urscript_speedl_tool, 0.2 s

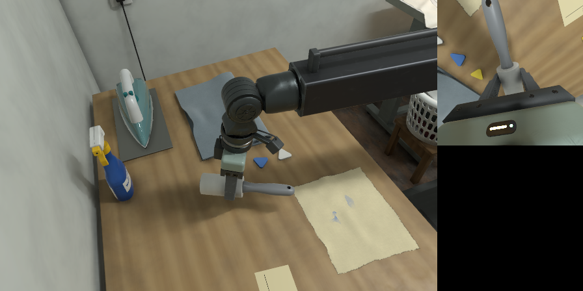R -29 636 460, -14 99 -3, -17 -5 -98, 51. Camera 709, -7 73 68, 100 10 0

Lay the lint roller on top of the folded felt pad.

speedl(in_tool([-0.041, -0.124, -0.006, -0.01, -0.06, 0.42]), a=5)
rq_move(151)
